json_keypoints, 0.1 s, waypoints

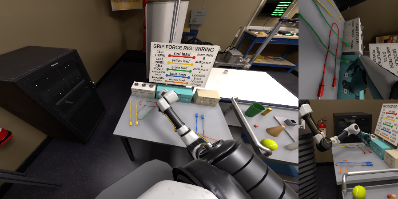R 502 -456 66, 14 -58 -80, 98 22 1, 15, tips 15 26 124, 15 68 125, 6 44 74, -10 40 66, -22 39 60. Base. Camera 67 -45 650, 61 -35 -71, -50 -87 0
{"arm": {"points": [485.5, -385.9, 162.2, 484.8, -459.6, 65.9, 518.9, -452.0, 66.2], "thumb": [15.0, 26.0, 124.2], "index": [15.3, 68.1, 125.5], "middle": [6.2, 43.8, 74.0], "ring": [-10.2, 39.9, 65.9], "little": [-21.7, 38.8, 59.6]}, "base": [0.0, 0.0, 0.000]}

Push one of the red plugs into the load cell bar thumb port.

{"arm": {"points": [492.3, -392.8, 148.6, 473.0, -469.3, 56.5, 508.2, -470.2, 56.6], "thumb": [14.8, 26.0, 123.7], "index": [14.8, 68.4, 125.1], "middle": [6.1, 43.9, 74.2], "ring": [-10.2, 39.9, 66.0], "little": [-21.4, 38.8, 59.6]}}
